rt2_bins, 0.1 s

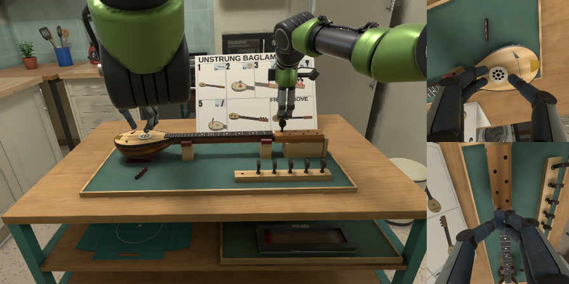R 628 7 1012, -1 0 -100, -100 -1 1, 0, tips 0 1 142, 12 1 144, -12 1 144. L 599 411 1005, 0 0 -100, 35 94 0, 34, tips 0 26 145, 12 -25 146, -12 -25 147. Base. Camera -102 162 1289, 90 6 -44, 4 -100 -5

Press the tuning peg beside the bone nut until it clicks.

0 128 128 130 128 128 128 255 128 121 132 128 134 131 128 134 131 128 128 128 128 128 128 187 128 128 128 128 128 128 128 128 128 128 128 128
